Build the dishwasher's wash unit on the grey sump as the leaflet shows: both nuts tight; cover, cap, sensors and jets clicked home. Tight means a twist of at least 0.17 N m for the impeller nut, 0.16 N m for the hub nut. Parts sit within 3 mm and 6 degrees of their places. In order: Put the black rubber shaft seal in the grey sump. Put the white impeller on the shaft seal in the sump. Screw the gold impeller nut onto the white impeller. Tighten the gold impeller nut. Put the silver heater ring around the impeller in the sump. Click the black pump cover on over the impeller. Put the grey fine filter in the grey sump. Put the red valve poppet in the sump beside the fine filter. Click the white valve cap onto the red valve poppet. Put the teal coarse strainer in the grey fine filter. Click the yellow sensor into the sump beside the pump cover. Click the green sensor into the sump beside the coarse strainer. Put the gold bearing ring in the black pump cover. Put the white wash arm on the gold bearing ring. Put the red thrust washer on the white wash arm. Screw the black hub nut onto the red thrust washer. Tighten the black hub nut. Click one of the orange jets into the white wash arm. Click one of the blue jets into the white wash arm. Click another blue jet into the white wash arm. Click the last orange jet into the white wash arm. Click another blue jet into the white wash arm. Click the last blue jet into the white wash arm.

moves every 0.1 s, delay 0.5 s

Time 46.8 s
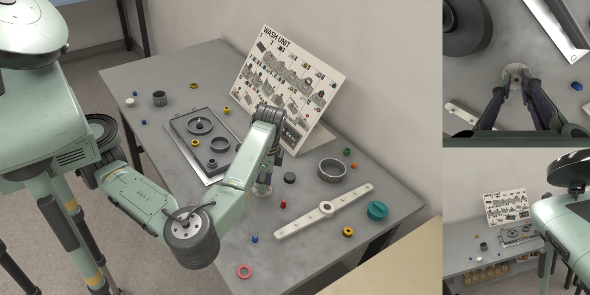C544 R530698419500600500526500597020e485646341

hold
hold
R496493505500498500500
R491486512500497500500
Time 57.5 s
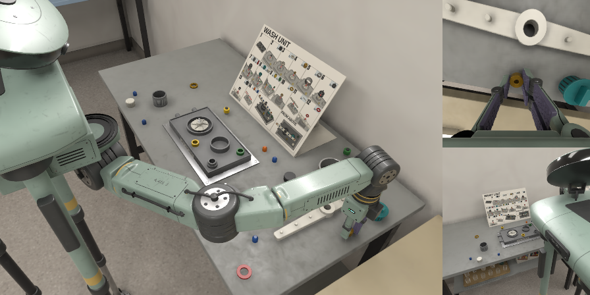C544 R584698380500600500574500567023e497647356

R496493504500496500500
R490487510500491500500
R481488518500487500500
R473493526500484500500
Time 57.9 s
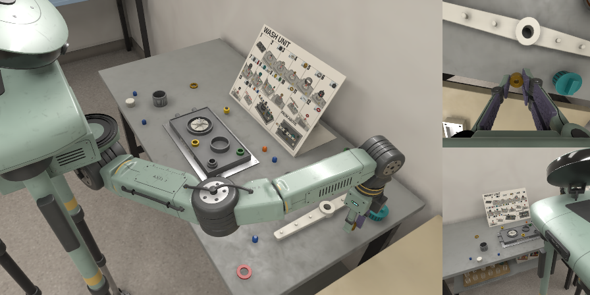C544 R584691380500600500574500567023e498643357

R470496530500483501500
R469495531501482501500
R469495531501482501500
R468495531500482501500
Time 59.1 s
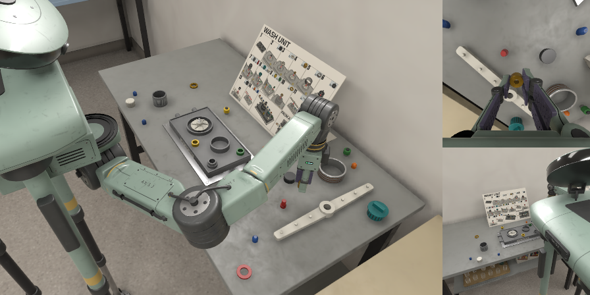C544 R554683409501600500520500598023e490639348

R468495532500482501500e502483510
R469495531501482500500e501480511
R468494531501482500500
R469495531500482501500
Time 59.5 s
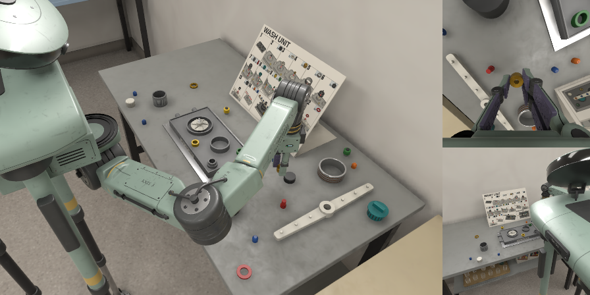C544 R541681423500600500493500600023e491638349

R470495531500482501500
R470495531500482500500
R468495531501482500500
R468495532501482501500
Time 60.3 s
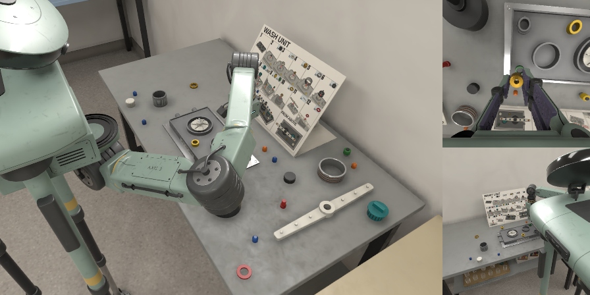C544 R513677450501600499441501581023e497631362

R469495531501482501500e507495534
R470497531501482501500
R472503528500485500500
R475511524500488500500
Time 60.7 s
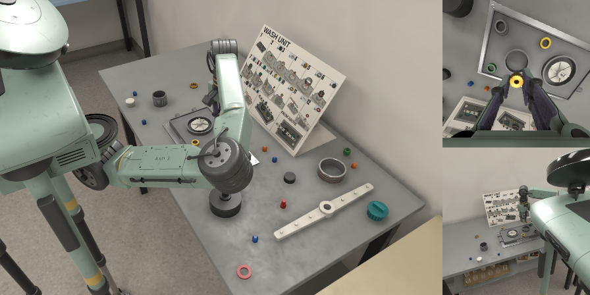C544 R499675464500600500422500562023e502630374

R484517515501492500500
R493519507
R499513502
R500506500
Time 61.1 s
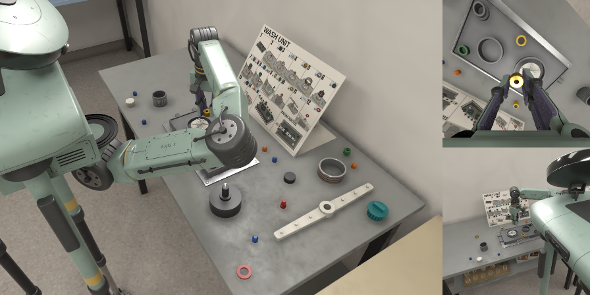C544 R486673478500600500408500539023e505627389

hold
hold
hold
R500502500499500501500
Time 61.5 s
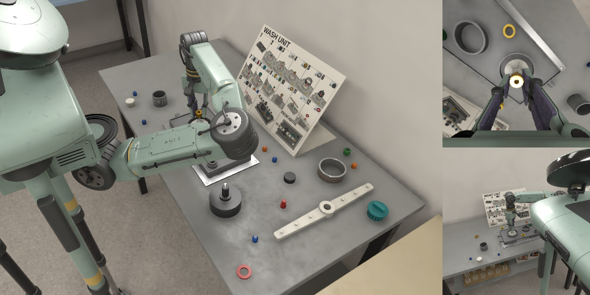C544 R480680483500600500405500530023e507629398

R500504500498500501500
R500506500
R500505500
R500503500
hold
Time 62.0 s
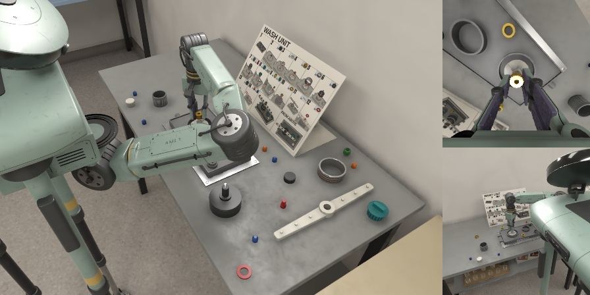C544 R480681483500600500405500530023e507630398

hold
hold
R500503500
R500506500501504499500
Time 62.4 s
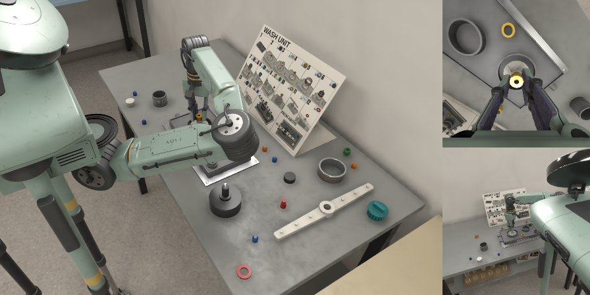C544 R480683483499600499405500530023e508631398

R499505500501522499500
R499501499501540500500
R500500499500548500500e496489497
R499500500500551500500e498495499
R499500500500552500500e501502500
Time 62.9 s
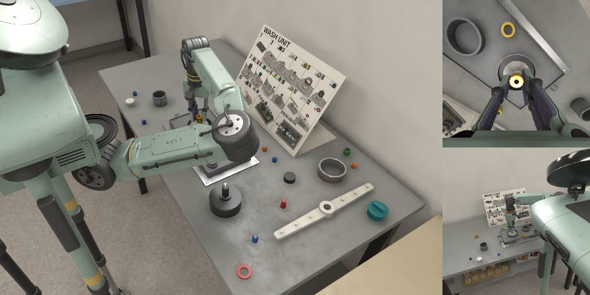C544 R480684483499600499405500531023e508632398

R499500500500552500500e501502500
R499500500500551500500e499497499
R499500500500551500500e501501499
R499500501500550500500
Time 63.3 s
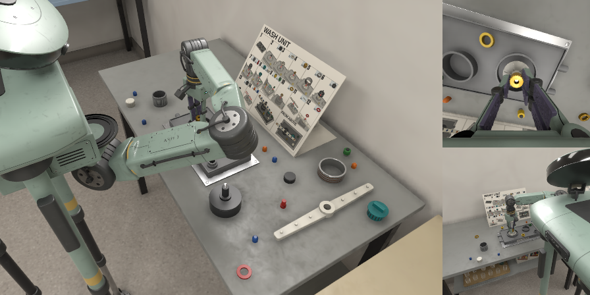C544 R480685483500600500446500584023e506628397

R499500501501550500500e500500500
R500500501501551500500e500501499
R500500501500551500500e502505501
R500500501501550500500e500501500
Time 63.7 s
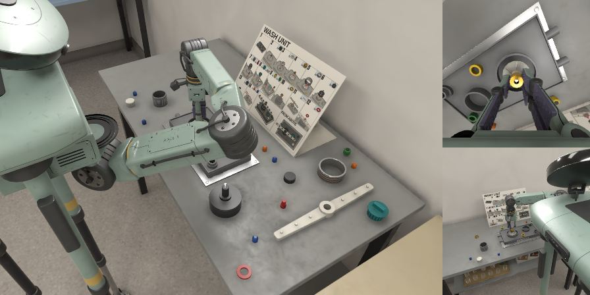C544 R480685483500600500511500599023e506628397

R500500502501550500500e500500500
R500500502500550500500e501500499
R501500502501552500500e499497499
R501500501501551500500e500501500
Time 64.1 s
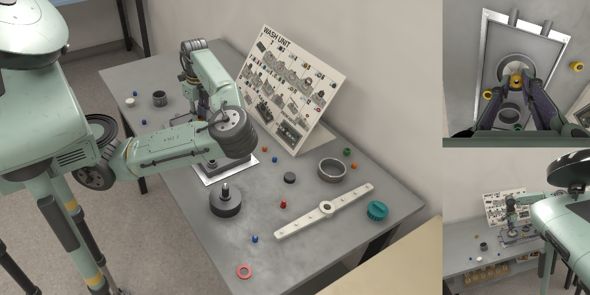C544 R480685483500600500577500563023e506628397

R501500501500551500500
R501500501500550500500e501502500
R501500501501551499500e501502500
R501500501500552499500e502505501
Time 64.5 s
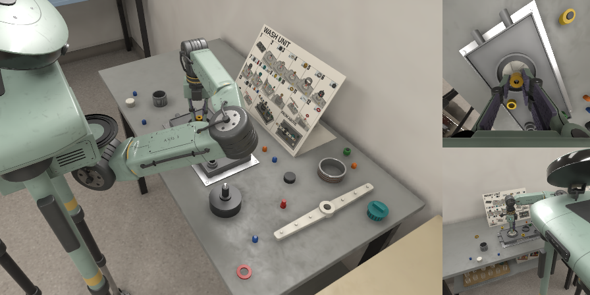C544 R480685483500600500600500493023e506628397

R502500501500551500500e500500500
R502500500500550500500e500499499
R502500500500550499500e500499499
R501500500500552499500e498495499
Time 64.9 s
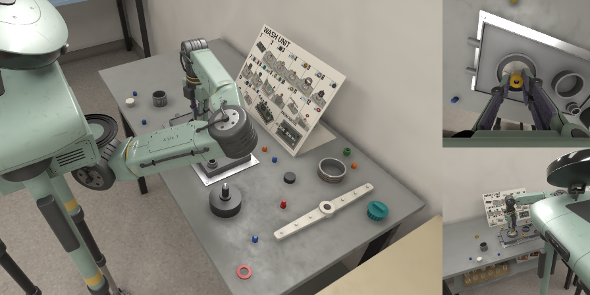C544 R480685483500600500567500425023e506627397

R501500500500549500500e500501500
R501500500500530500500
hold
hold
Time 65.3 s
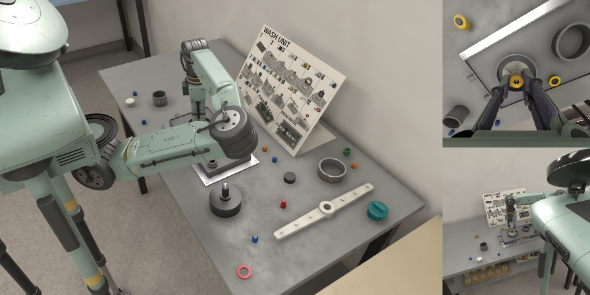C544 R480685484500600500496500400023e506628397

hold
R501500500500500499515
R501500500500500499511
hold
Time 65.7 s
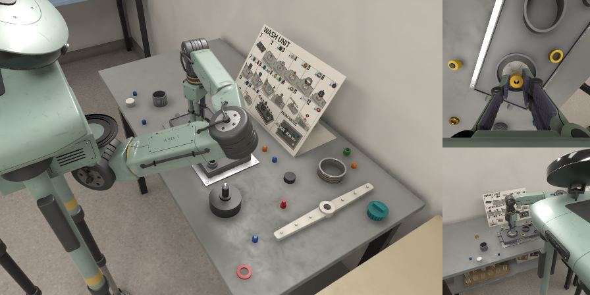C544 R480685484500600500444500417023e506628397

hold
R500500500500488500500e503508501
R500500500500468500500
R500501500500454500500
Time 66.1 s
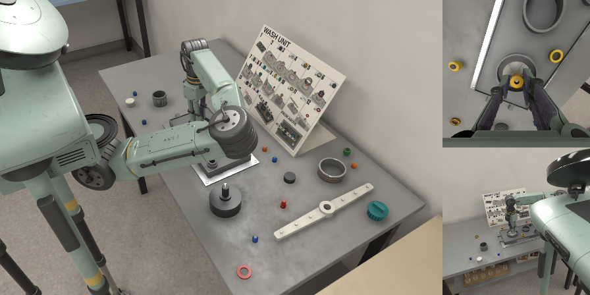C544 R480685484500600500443500418027e506628397

R500501500500449500500
R499500500500449500500e506521504
R499500500500449500500
R500501500500449500500e500501501
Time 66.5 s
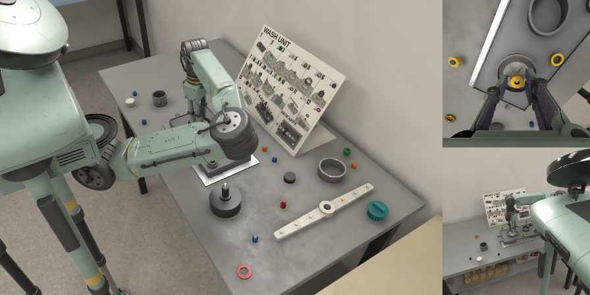C544 R480685484500600500455500410034e507629397

R500501500499448500500
R500500500500449499500e500500501
R500500500500449500500e500499499
R500500500500448500500
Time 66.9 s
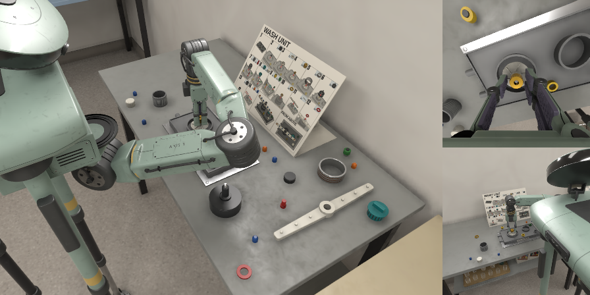C544 R480685484500600501529501404034e509637399

R500500500500449500500e501504501
R500501500500449500500e499497499
R500501500500448500500
R500500500500450500500e500499499
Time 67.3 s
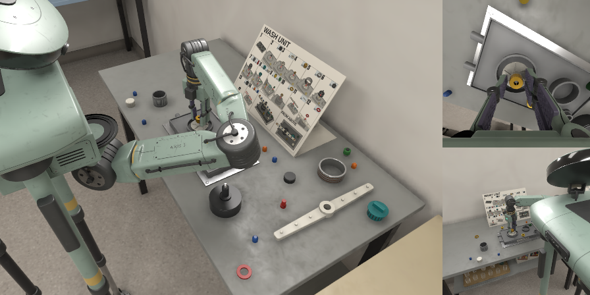C544 R480686484500600500588500452034e510639399

R500500500500448500500e499496500
R500500500500448500500
R500501500500449500500e500500499
R500501500500449500500
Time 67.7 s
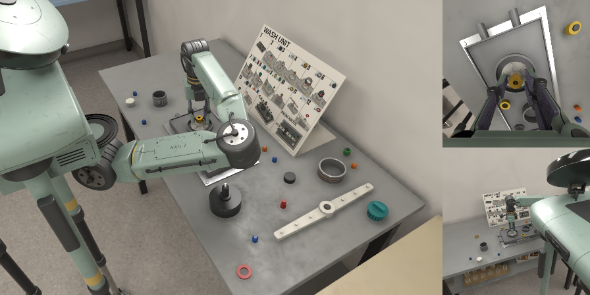C544 R480686484500600500596500527034e510639399

R499500500500448499500e500499500
R500501500500449500500e499496499
R501500500500449500500
R500500500500450500500e500500500
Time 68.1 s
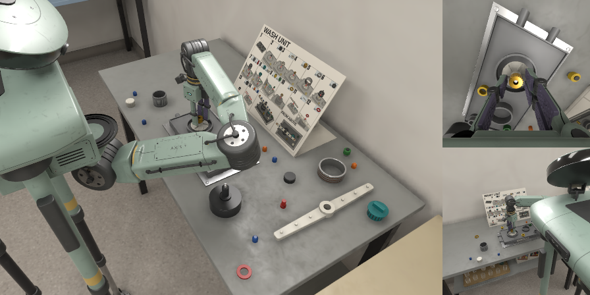C544 R480686484499600500550500587034e510640400

R500501500500449500500e499496500
R500500500500448500500
R500500500500449500500e499497500
R500501500500461500500
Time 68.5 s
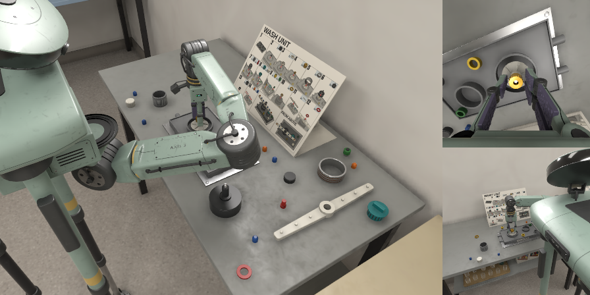C544 R480686483500600500475500597034e510639399

R500500500500480499500
hold
R500500500
hold
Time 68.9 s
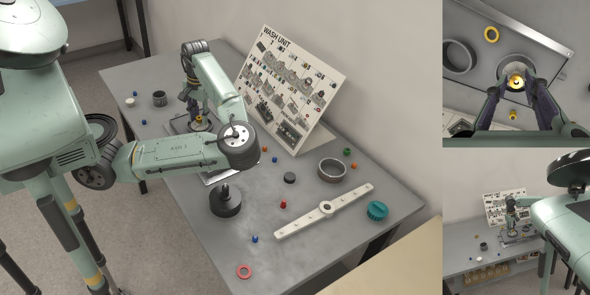C544 R480686484499600500414499552034e510641400

R500500500500501500482
hold
hold
hold
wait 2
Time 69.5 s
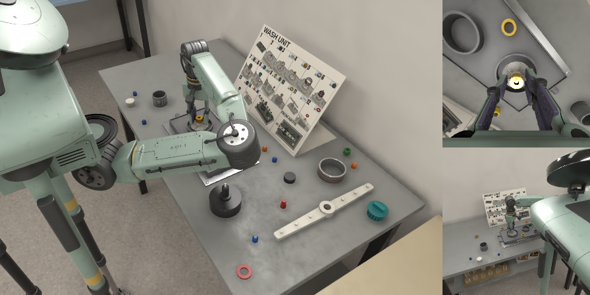C544 R480686484500600500404500527034e510639399

hold
hold
R500500500500504501500
R500500500500511501500
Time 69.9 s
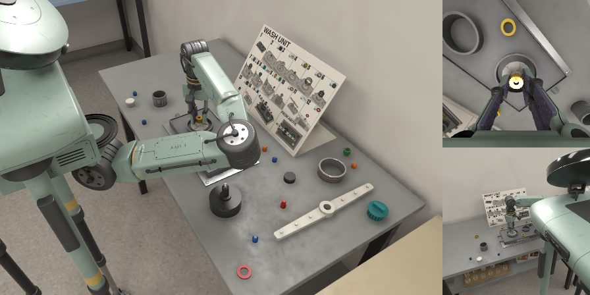C544 R480686484500600500404500527024e510639400

R500501500500524500500
R500501500500540500500e496484496
R500501500500550501500
R500501500500552500504
